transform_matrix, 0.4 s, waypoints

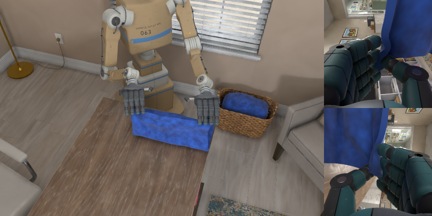R 670 -373 915, 93 -33 -13, 13 -4 99, 0, tips 0 -13 180, 43 8 183, 14 8 183, -14 8 183, -43 8 183. L 931 -83 953, 88 -47 -9, -8 4 -100, 0, tips 0 17 180, 43 -4 183, 14 -4 183, -14 -4 183, -43 -4 183. Camera 1728 -751 2145, -61 31 -73, 45 89 0
right matrix: 0.331 0.128 0.935 0.670 0.944 -0.040 -0.329 -0.373 -0.004 0.991 -0.134 0.915; gripper: 0.000; thumb: 0.000 -0.013 0.180; index: 0.043 0.008 0.183; middle: 0.014 0.008 0.183; ring: -0.014 0.008 0.183; little: -0.043 0.008 0.183
left matrix: -0.474 -0.078 0.877 0.931 -0.881 0.040 -0.472 -0.083 0.002 -0.996 -0.088 0.953; gripper: 0.000; thumb: 0.000 0.017 0.180; index: 0.043 -0.004 0.183; middle: 0.014 -0.004 0.183; ring: -0.014 -0.004 0.183; little: -0.043 -0.004 0.183

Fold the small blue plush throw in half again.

right matrix: 0.313 0.174 0.934 0.661 0.950 -0.050 -0.309 -0.366 -0.007 0.984 -0.180 0.904; thumb: 0.000 0.011 0.167; index: 0.043 -0.002 0.179; middle: 0.014 -0.001 0.179; ring: -0.014 -0.002 0.179; little: -0.043 -0.002 0.179
left matrix: -0.497 -0.107 0.861 0.924 -0.868 0.067 -0.493 -0.072 -0.005 -0.992 -0.126 0.937; thumb: 0.000 -0.006 0.168; index: 0.043 0.006 0.178; middle: 0.014 0.006 0.178; ring: -0.014 0.006 0.178; little: -0.043 0.006 0.178
